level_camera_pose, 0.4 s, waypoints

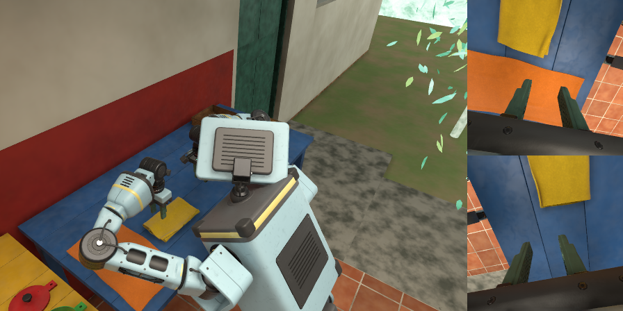R -97 898 1079, 0 100 0, -83 0 55, 40. L -240 898 863, 0 100 0, 83 0 -56, 40. Base. Camera 1090, 3 59 81, 100 -5 0
R476724520500600500417500555040 L440725466500600500583500444040 B500500500

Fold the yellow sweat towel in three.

R466757512501600500418500557040 L443757479500600500582500442040
